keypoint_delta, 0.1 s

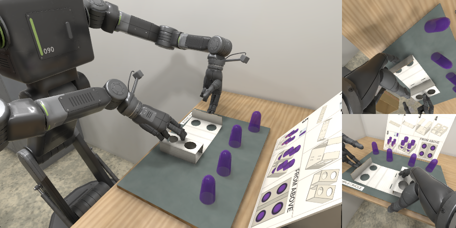R -22 438 619, 29 86 41, 85 -4 -52, 96, tips 15 -12 123, 24 106 124, 6 106 125, -10 40 66, -22 39 60. L 130 413 751, -45 50 -74, -26 -87 -43, 96, tips 15 12 123, 24 -106 124, 6 -107 125, -10 -41 66, -21 -39 60. Base. Camera 1359, -1 52 86, 100 3 0

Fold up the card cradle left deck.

R502510499491496503491506503t500500500i500500500m495494502r500500500l500500501 L500514498500500500500499501t500500500i499499500m500501500r500500500l500500500 B500500500
